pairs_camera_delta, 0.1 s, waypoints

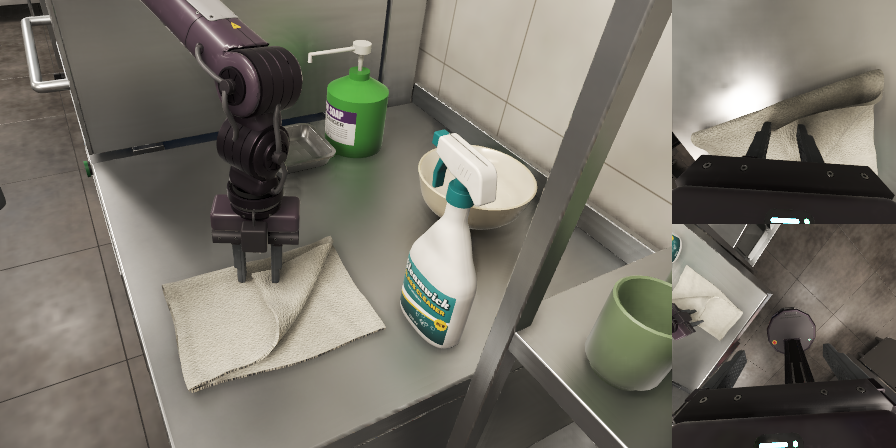R -226 15 258, -6 78 63, -30 58 -75, 110. L -110 69 738, -6 78 63, 100 2 7, 36. Camera 547, 6 -78 -63

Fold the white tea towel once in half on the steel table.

R: position x=+0 y=+0 z=+0 rotation rx=+0.0 ry=+0.1 rz=-0.1 | L: position x=+0 y=+0 z=+0 rotation rx=+0.4 ry=-0.2 rz=+0.0 grip=-11
